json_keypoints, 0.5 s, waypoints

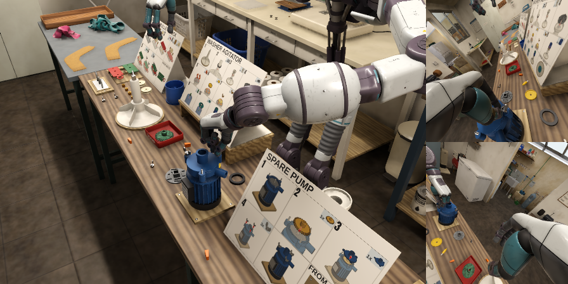R 652 -231 445, 0 0 -100, 95 32 0, 49, tips 21 23 153, 33 92 155, 9 93 154. L 738 190 209, 2 -8 -100, -26 96 -8, 0, tips 22 -50 153, 25 -69 154, 9 -56 79. Base. Camera 1249 901 879, -47 -66 -59, -81 59 -2
{"right": {"points": [651.3, -231.8, 565.0, 619.0, -242.5, 444.9, 684.1, -220.3, 445.1], "thumb": [21.5, 23.4, 152.9], "index": [33.5, 92.2, 154.8], "middle": [8.5, 93.0, 154.5]}, "left": {"points": [735.4, 199.6, 328.4, 735.6, 199.5, 208.0, 740.7, 180.2, 209.7], "thumb": [21.5, -50.1, 153.0], "index": [24.8, -68.7, 154.3], "middle": [8.7, -55.7, 78.9]}, "base": [0.0, 0.0, 0.000]}

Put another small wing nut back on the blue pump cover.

{"right": {"points": [651.6, -231.5, 564.7, 619.1, -242.3, 444.6, 684.4, -220.0, 444.8], "thumb": [21.4, 22.7, 152.9], "index": [33.5, 92.8, 154.5], "middle": [8.5, 93.0, 154.4]}, "left": {"points": [736.0, 200.4, 323.6, 736.1, 200.3, 203.2, 741.3, 181.0, 204.8], "thumb": [21.8, -51.2, 152.5], "index": [24.8, -67.4, 153.5], "middle": [8.7, -54.9, 79.4]}, "base": [-0.1, 0.0, 0.000]}
